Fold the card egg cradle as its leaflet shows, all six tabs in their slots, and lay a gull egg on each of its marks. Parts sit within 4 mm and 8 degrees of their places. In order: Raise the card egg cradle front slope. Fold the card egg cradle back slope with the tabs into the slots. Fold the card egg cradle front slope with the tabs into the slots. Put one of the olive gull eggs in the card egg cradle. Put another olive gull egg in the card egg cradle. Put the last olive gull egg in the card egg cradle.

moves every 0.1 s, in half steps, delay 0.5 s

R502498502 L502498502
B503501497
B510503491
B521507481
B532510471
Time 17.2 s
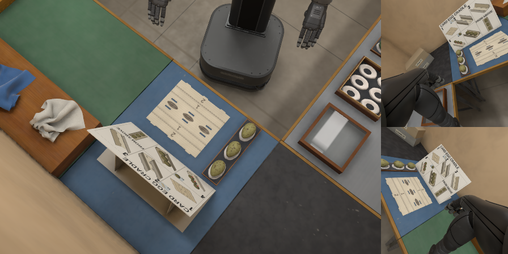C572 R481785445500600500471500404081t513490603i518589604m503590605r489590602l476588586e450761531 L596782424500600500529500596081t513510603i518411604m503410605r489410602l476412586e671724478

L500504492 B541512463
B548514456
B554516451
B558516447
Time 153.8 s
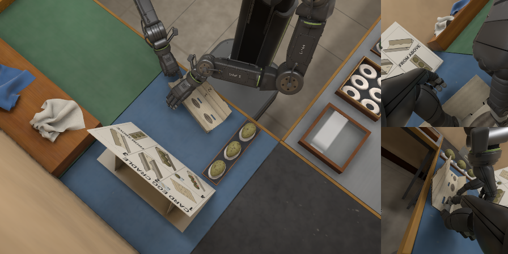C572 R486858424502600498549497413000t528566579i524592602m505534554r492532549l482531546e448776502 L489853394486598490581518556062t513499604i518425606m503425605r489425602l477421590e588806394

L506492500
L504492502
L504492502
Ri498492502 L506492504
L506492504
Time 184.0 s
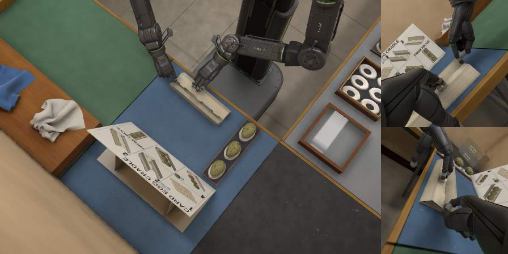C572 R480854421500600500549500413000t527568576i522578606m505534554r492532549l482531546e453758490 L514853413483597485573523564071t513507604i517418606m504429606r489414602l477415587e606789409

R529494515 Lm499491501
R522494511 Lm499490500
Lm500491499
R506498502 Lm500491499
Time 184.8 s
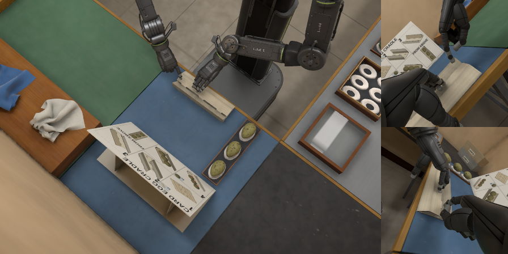C572 R485848424500600500549500413000t527565580i524592602m505534554r492532549l482531546e452757497 L514854413484598486574521564076t513507604i517417606m503420606r489414602l477415587e606789409

R509498482
R514496467 Li500496498
R518494455 Lm500502500
R520492451 Li500499499
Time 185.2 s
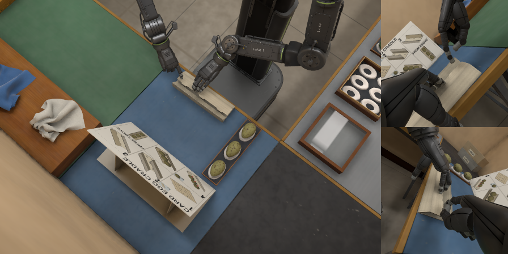C572 R485848424500600500549500413000t527565580i524592602m505534554r492532549l482531546e452757497 L515854413484598486574521564080t513507604i518417606m503412605r489414602l477415587e606789409

R520492449 Li500498498m501502500
R518496453 Li500498498
R516500463 Li500497498
R513504473 Li500496497
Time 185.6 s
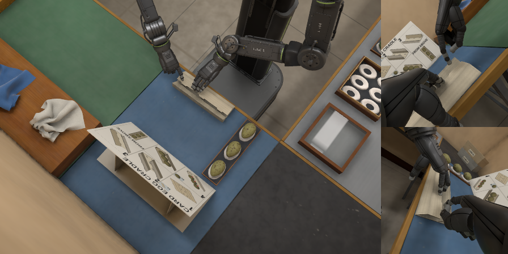C572 R486847421500600500549500413000t527565580i524592602m505534554r492532549l482531546e452758495 L515854413484598486574521564081t513507604i518414605m503413605r489414602l477415587e606789409

R511506482 Li500495497m500502500
R509508486
R506510492 Li500501501m500503501
R504512496 Li500503502
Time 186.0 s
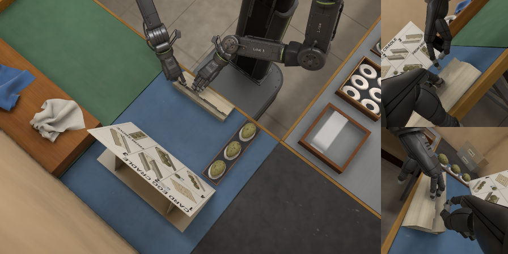C572 R489847413500600500549500413000t527565580i524592602m505534554r492532549l482531546e455759488 L515854413484598486574521564080t513507604i518415605m504414605r489414602l477415587e606789409

R502512498 Li500504502
R502512500 Lm500503501
R500510500
R500510502
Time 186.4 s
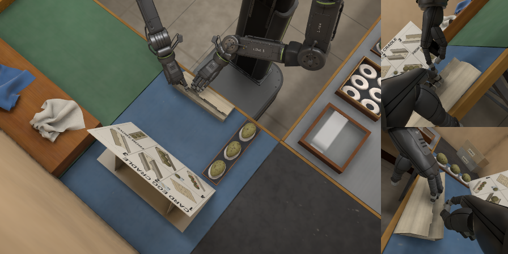C572 R490848410500600500549500413000t527565580i524592602m505534554r492532549l482531546e456760485 L515854413484598486574521564081t513507604i518410603m504413605r489414602l477415587e606789409

R500510502 Lm500504500
R500512504
R498514504
R498514504
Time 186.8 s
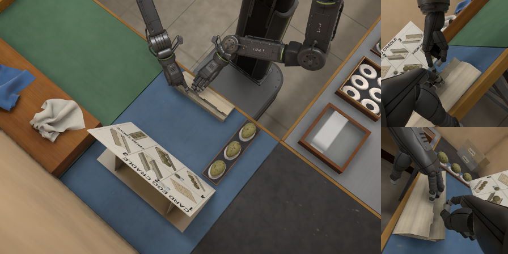C572 R490850410500600500549500413000t527565580i524592602m505534554r492532549l482531546e457761484 L515854413484598486574521564081t512507604i518414605m504414605r489414602l477415587e606789409

hold
R500512502i499497501
Ri499496502e502500490 Lm500504501
hold
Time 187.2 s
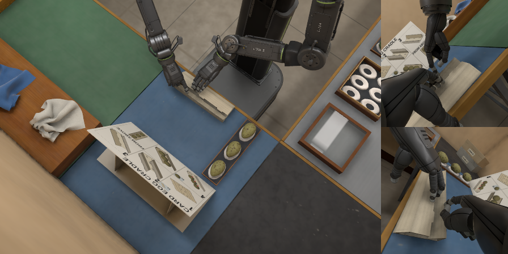C572 R490851410501600499549498413000t527565580i525594601m505534554r492532549l482531546e457761484 L515854413484598486574521564081t512507604i518414605m503414605r489414602l477415587e606789409

hold
Ri499494502
R502510500506500504500
Ri499493503
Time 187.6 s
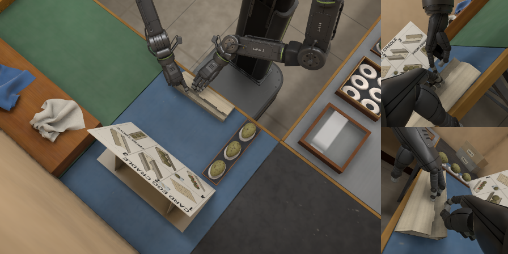C572 R490851410502600498549497413000t527565580i525595601m505534554r492532549l482531546e457761484 L515854413484598486574521564081t512507604i518414605m503414605r489414602l477415587e605789409

Lm501503500
Ri498492503
R500512500i499493502
R498514500i499492503
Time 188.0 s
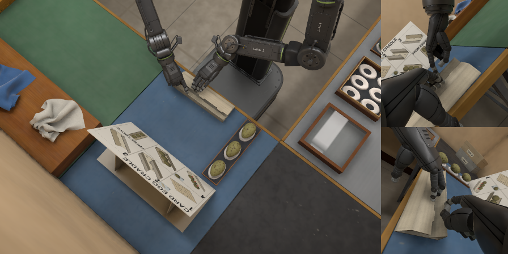C572 R490851410502600498549497413000t527565580i525595601m505534554r492532549l482531546e457761484 L514854413484598486574521564080t512507604i518414605m503414605r489414602l477415587e605789409

R496518500i499492503
Ri498491503
R496520500
L502500502500498500500
Ri497490503 L502500504502496500500
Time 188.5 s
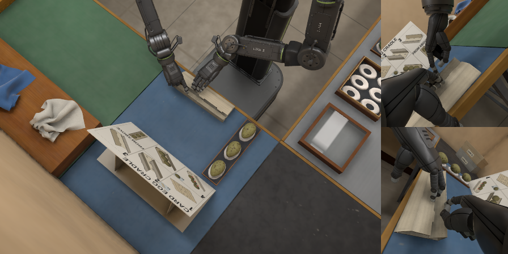C572 R490851410502600498549497413000t527565580i524594601m505534554r492532549l482531546e457761484 L515854413484598486574521564080t512507604i518414605m503414605r489414602l477415587e605789409

L502500506502494500500
R498518500i497489504 L502502508502494500500m500504501
L502502508500494500500
Ri496489504 L504502508500494498500
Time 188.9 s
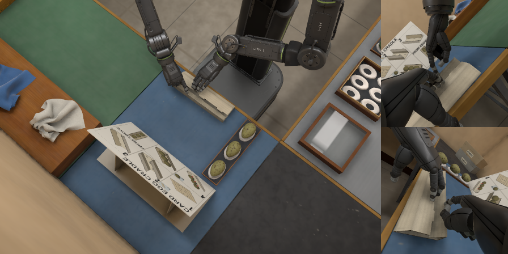C572 R490851410502600497549496413000t527565580i525594601m505534554r492532549l482531546e457761483 L515854413484598486573521564081t512507604i518414605m503414605r489414602l477415587e605789409

Ri496487504 L504502508502494498500e494502506
L502500508502492498500m501506501e494502506
Ri496486504 L502500508
L502500506502492498500
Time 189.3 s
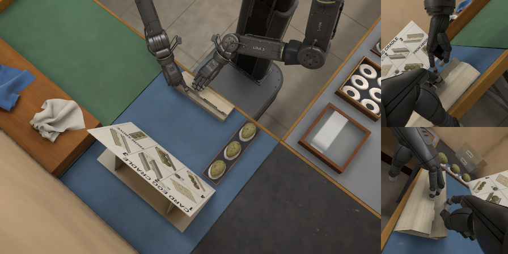C572 R490851410502600497549496413000t527565580i525595601m505534554r492532549l482531546e457760483 L515853414484598486572521566081t512507604i518414605m503413605r489414602l477415587e605789411

Ri496486504 L502502508
L502502506502494498500m500506500
Ri496485505 L504502506502494498500m500507500
L504504506502492498500
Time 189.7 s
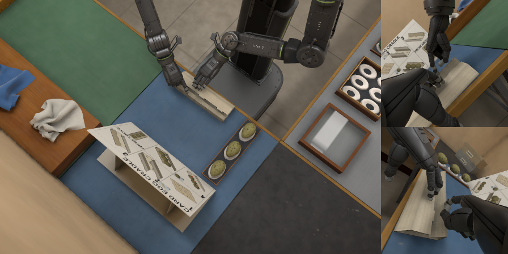C572 R490851410502600496549496413000t527565580i525594601m505534554r492532549l482531546e457760483 L515853415485598485569521569081t512507604i518414605m504413605r489414602l477415587e605790412

L504504506504492498500
L504506506504492498500
Ri495484504 L504508506504494498500m499508501
L504508506504494498500
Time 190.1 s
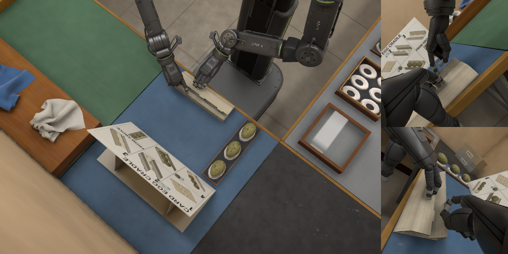C572 R490851410503600496549496413000t527565580i525594601m505534554r492532549l482531546e457760483 L515853416486598485567521571081t512507604i518414605m504413605r489414602l477415587e604790413

L504508506504494496500i500502501
L506508506504494496500m500510501
Ri496484504 Li500503501
Li500504501m500512502
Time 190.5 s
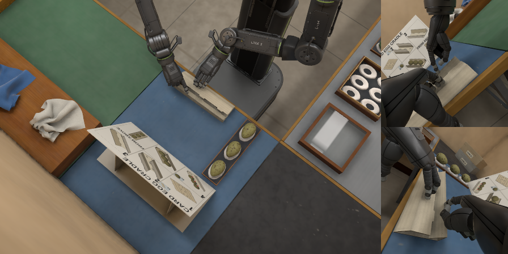C572 R490851410503600496549496413000t527565580i525594602m505534554r492532549l482531546e457760483 L516853417487598485564520574081t512507604i518413605m504412604r489414602l477415587e604791415

L504508502502498498500i499505501m500513502
Ri496483504 Lm499514502
Li499505502m499515502
Li500505502
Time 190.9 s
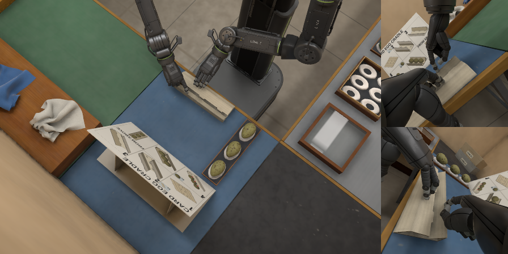C572 R490851410503600496549495413000t527565580i524593602m505534554r492532549l482531546e457760483 L516854418488598486562519576081t512507604i518412605m503411604r489414602l477415587e603791416

Li500506502m500516501
Lm500517501
Ri495482504 L504506500i500506502
L504502500
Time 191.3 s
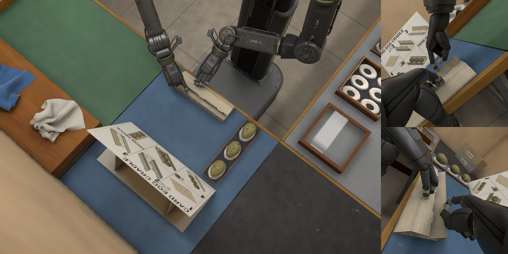C572 R490851410503600496549495413000t527565580i524593602m505534554r492532549l482531546e457760483 L516854418488598485562519576081t512507604i517413605m503411605r489414602l477415587e603791416

L504498500504498496500m500517500
L504496500m500517500
L504494500
L504492500504498496500
L504490500506498496500i500502500
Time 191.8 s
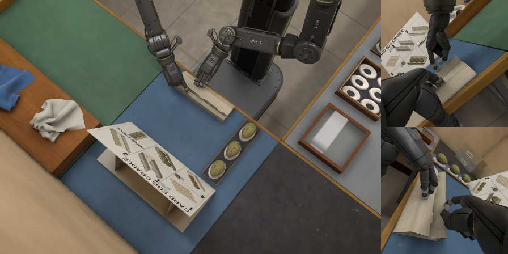C572 R490851410503600496549495413000t527565580i524593602m505534554r492532549l482531546e457760483 L516854418488598485562519576081t512507604i518414605m503413605r489414602l477415587e603791416

Ri496482505 L502488500506498496500m500509500
L502488500506498496500i500497499m500505501e506500504
Ri496481505 L500486498506500494500m500493501e508502510
L502484496506500494500i500496499m500488500e511502515
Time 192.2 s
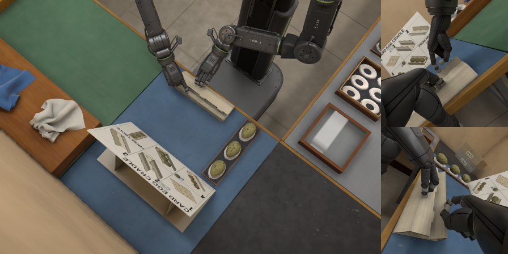C572 R490851410503600496550495413000t527565580i524593602m505534554r492532549l482531546e457760483 L516852418489598486562518577076t513507604i518418606m503419605r489414602l477415587e604791416

Ri496481504 L502482496506500494500i500496499m500489499e511502515
L502482498506500496500m500490499e511502515
L502484498506500496500m499491499e509502514
L502486498m499492499e507502514
